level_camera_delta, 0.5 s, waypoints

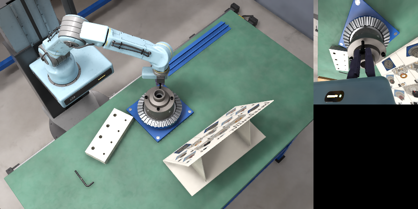R -29 1287 836, 0 100 0, 100 0 -6, 12. Base. Camera 1453, -3 87 49, 100 4 0

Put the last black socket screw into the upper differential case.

R499503498500500500495
